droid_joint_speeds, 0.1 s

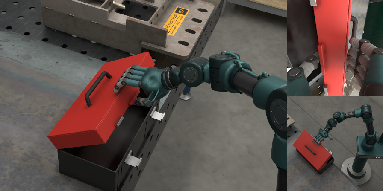R joints 91 14 107 -36 15 -23, 201 -597 270, 55 -54 -63, 45 -44 78, 57, tips 0 -39 145, 35 36 146, 12 36 146, -12 36 146, -35 36 146. Camera 584 233 1120, -34 -64 -69, -92 39 9

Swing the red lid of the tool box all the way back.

[-0.34, 0.26, -0.80, 0.23, 0.67, 0.40, 0.87, 0.000, 0.082, -0.036, 0.000, -0.082, -0.005, 0.000, -0.082, -0.005, 0.000, -0.082, -0.005, 0.000, -0.082, -0.005]
